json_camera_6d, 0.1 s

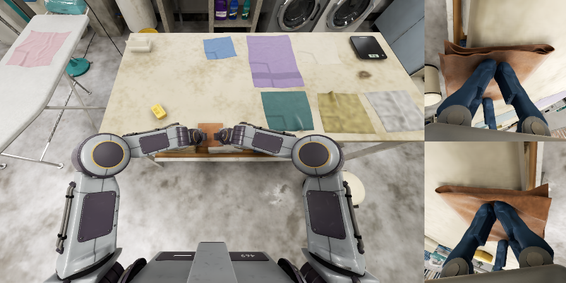R 35 -27 700, -25 -7 97, 1 100 7, 0. L -52 -26 698, 23 -7 97, -2 -100 -7, 0. Base. Head 0 69. Camera 1480, 0 -36 -93
{"right": {"position": [0.035, -0.027, 0.700], "rotation": [0.969, -0.031, 0.246, 0.014, 0.997, 0.071], "gripper": 0.000}, "left": {"position": [-0.052, -0.026, 0.698], "rotation": [-0.973, 0.005, 0.230, -0.021, -0.998, -0.067], "gripper": 0.000}, "base": [0.000, 0.000, 0.000], "head": [0.002, 1.200]}

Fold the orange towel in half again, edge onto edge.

{"right": {"position": [0.035, -0.023, 0.700], "rotation": [0.969, -0.030, 0.245, 0.014, 0.998, 0.067], "gripper": 0.000}, "left": {"position": [-0.051, -0.022, 0.699], "rotation": [-0.973, 0.005, 0.230, -0.020, -0.998, -0.063], "gripper": 0.000}, "base": [0.000, 0.000, 0.000], "head": [0.003, 1.200]}
